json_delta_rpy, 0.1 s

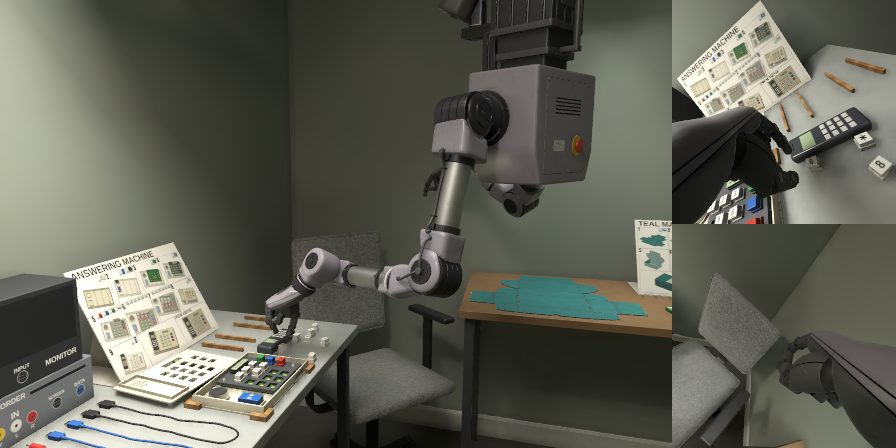R 592 -425 369, 0 0 -100, 100 0 0, 0, tips 33 78 94, 26 110 121, 5 40 64, -11 37 59, -27 36 54. L 448 432 70, 6 2 -100, -81 -58 -6, 13, tips 15 -27 125, 22 -66 126, 5 -44 74, -11 -40 66, -27 -38 59. Base. Camera -631 1177 543, 75 -65 -14, -66 -75 -1

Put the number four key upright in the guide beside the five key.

{"left": {"position": {"x": 13.6, "y": -18.2, "z": 0.4}, "rotation": {"roll": -0.2, "pitch": 1.1, "yaw": -2.2}}}
